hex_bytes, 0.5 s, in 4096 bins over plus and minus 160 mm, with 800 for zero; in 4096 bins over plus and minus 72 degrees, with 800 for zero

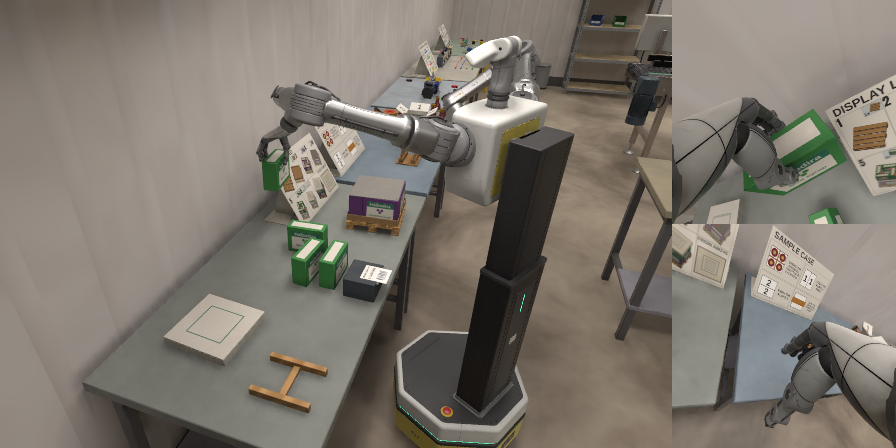R 442 792 1962, 0 100 0, -65 0 76, 95, tips 9 -6 134, 24 103 137, 7 108 135, -11 108 132. L -225 651 1547, 0 100 0, 98 0 -22, 51, tips 13 -16 134, 25 -83 136, 6 -84 136, -11 -84 131. Base. Camera 986, 0 51 86, 100 0 0

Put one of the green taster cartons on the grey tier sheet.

7F180380780080080012C800800800800800800800800800800800800BF6D756F67FE7F7555A70800800800800800800800800800800800800800800800
